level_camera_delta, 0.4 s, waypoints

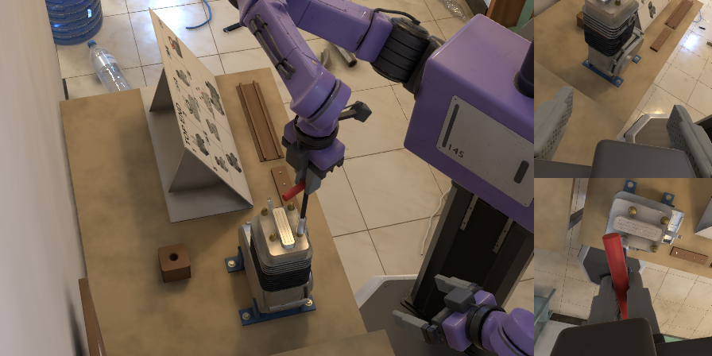R 121 1136 838, 0 100 0, -67 0 75, 13. L 313 1227 664, -53 59 61, 75 0 66, 94. Base. Camera 1592, 4 80 60, 100 -5 0

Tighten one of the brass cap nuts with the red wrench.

R500506500500498500497 L500500500 B500500500
